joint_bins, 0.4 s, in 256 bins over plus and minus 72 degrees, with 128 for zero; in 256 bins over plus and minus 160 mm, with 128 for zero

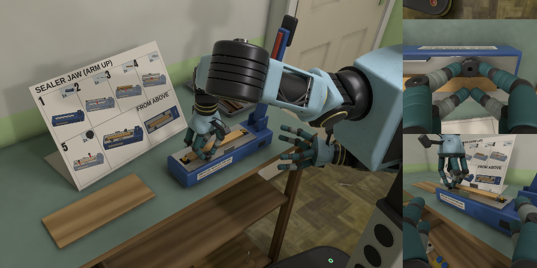R joints -29 11 -66 118 -67 -8 135, 205 196 93, 56 83 -2, 83 -56 1, 112, tips 19 -66 131, 19 66 131, -19 66 131, -19 -66 131. L joints 25 123 -47 135 -79 57 126, 281 411 87, 0 0 -100, -25 97 0, 19, tips 19 18 131, 19 -17 131, -19 -7 127, -19 8 127. Torso joints 653. Base. Camera -430 750 757, 71 -33 -62, -39 -92 4

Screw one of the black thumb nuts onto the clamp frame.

128 128 128 128 128 128 128 255 128 128 128 128 128 128 128 128 128 128 128 128 130 127 128 130 126 130 89 9 128 128 128 128 128 128 128 128 128 128 128 128 128 128 128 128
